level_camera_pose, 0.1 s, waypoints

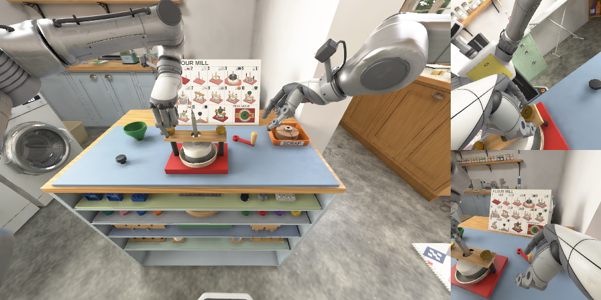R 119 199 377, -58 82 1, 2 0 100, 28, tips 14 20 134, 17 81 135, 6 47 80, -11 44 71. L -171 238 396, 0 100 0, 3 0 100, 26, tips 14 -21 134, 16 -80 136, 7 -46 80, -11 -43 71. Camera 382, 0 63 77, 100 0 0
R530550344442582501502500600028t500500500i500500500m500500500r500500500 L457559349500600500503500600026t500500500i500500500m500500500r500500500

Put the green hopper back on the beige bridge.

Rm500500499 L455552350500600500494500600042t498510500i500490500m500499500r500500499
